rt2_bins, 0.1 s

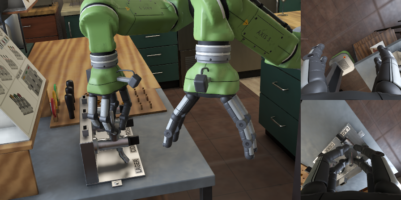R 588 142 124, 0 1 -100, 67 75 1, 8, tips 20 -10 145, 18 14 145, -18 7 143, -18 -3 143. L 423 361 168, 11 16 -98, 84 -54 0, 126, tips 18 74 147, 18 -74 147, -18 -74 147, -18 74 147. Base. Camera 607 924 501, -13 -92 -38, -98 17 -7

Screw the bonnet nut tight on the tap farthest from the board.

0 128 128 129 127 128 87 255 129 124 130 128 134 131 128 132 130 128 125 130 128 128 128 128 128 128 0 128 128 128 128 128 128 128 128 128 128 128 128 128 128 128
